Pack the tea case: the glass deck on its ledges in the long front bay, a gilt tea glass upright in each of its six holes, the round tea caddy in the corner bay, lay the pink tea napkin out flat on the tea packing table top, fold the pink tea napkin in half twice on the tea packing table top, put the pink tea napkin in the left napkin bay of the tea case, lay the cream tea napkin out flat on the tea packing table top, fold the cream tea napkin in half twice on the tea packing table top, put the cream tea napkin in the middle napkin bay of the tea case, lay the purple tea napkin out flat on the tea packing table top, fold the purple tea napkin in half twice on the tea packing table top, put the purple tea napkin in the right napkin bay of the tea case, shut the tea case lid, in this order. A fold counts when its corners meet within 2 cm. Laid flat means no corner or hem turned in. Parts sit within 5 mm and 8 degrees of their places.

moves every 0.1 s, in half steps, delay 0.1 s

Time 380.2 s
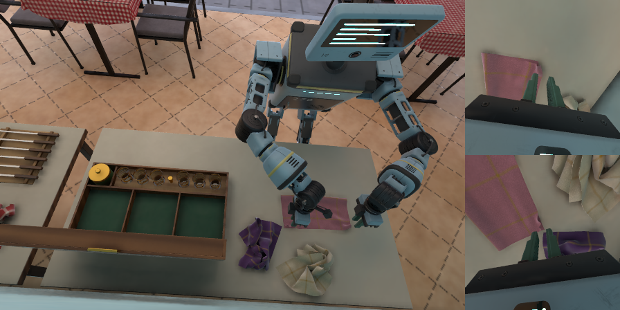C560 R577743314498599485482484403016e530678381 L641741313499599483495483402019e696695376

R501518512508512497500
R501522514510514499497
R501524514510514499500
R501522512510514497500e506506499
R501522514510516497500
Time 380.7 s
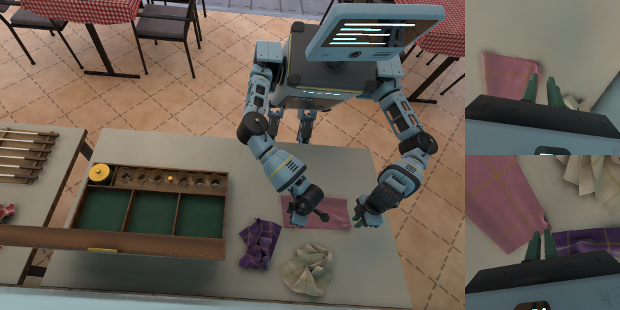C560 R577748318498600492471492405009e531681381 L641741313499599483495483402019e696695376

R501522514510516499497
R499524512508512499500
R499524506506508497500
R498524502
R498524498502502500500
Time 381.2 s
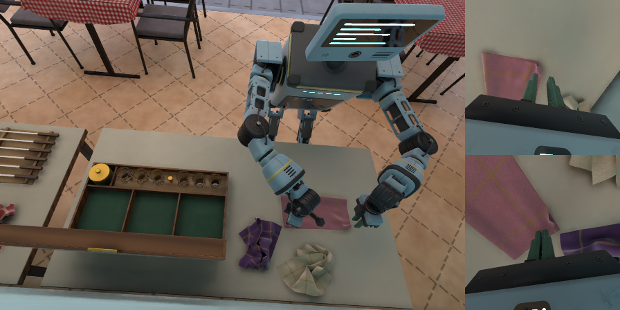C560 R577755320500600500461500408002e533685381 L641741313499599483495483402019e696695376

R495516488
R492508483
R488502479
R488500477
R490500477
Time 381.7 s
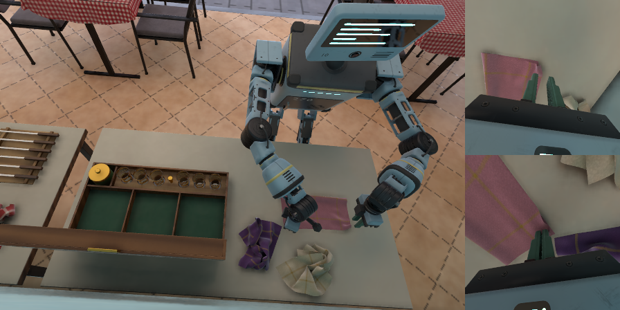C560 R575757316500600500460500408002e537688380 L641741313499599483495483402019e696695376

R490500481
R493500487
R495502492
hold
hold
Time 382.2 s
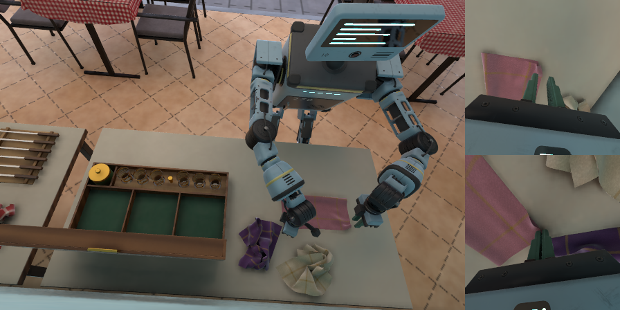C560 R573758313500600500460500408002e540689380 L641741313499599483495483402019e696695376

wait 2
R500502500
R500504500
R500504500
R500504500
R500504500
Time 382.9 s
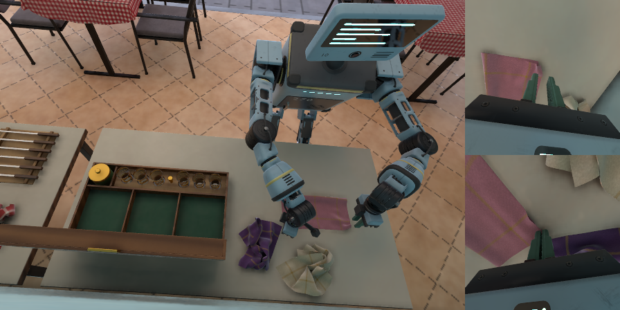C560 R573758313500600500460500408002e540689380 L641741313499599483495483402019e696695376

R500504500
hold
L500500500
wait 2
R502500500
R502494500500500500505
R500484504496496500500
R499472510494494501506
